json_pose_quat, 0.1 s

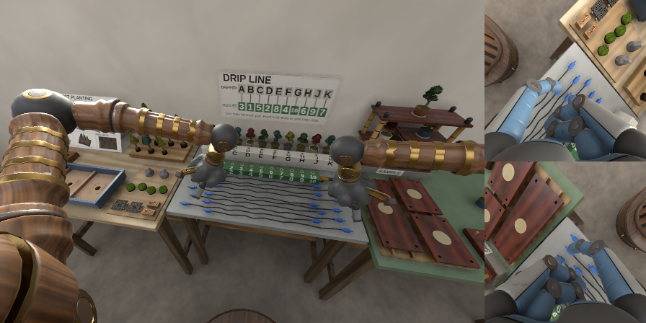R 538 -318 123, -1 -41 -91, 2 91 -41, 0, tips 0 33 124, 22 0 179, 0 -31 67, -22 0 179. L 541 250 126, 0 41 -91, -2 91 41, 0, tips 0 -33 124, 22 0 179, 0 29 67, -22 0 179. Base. Camera 118 12 700, 72 12 -68, 16 -99 0
{"right": {"position": [0.538, -0.318, 0.123], "rotation": [0.001, -0.009, -0.978, 0.210], "gripper": 0.000, "thumb": [0.000, 0.033, 0.124], "index": [0.022, 0.000, 0.179], "middle": [0.000, -0.031, 0.067], "ring": [-0.022, 0.000, 0.179]}, "left": {"position": [0.541, 0.250, 0.126], "rotation": [0.001, 0.008, -0.977, -0.211], "gripper": 0.000, "thumb": [0.000, -0.033, 0.124], "index": [0.022, 0.000, 0.179], "middle": [0.000, 0.029, 0.067], "ring": [-0.022, 0.000, 0.179]}, "base": [0.000, 0.000, 0.000]}

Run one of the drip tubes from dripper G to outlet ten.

{"right": {"position": [0.525, -0.319, 0.089], "rotation": [0.000, -0.004, -0.957, 0.291], "thumb": [0.000, 0.034, 0.121], "middle": [0.001, 0.008, 0.026], "ring": [-0.023, 0.000, 0.179]}, "left": {"position": [0.527, 0.225, 0.090], "rotation": [0.001, 0.004, -0.955, -0.297], "thumb": [0.000, -0.034, 0.120], "middle": [0.001, -0.008, 0.026]}}
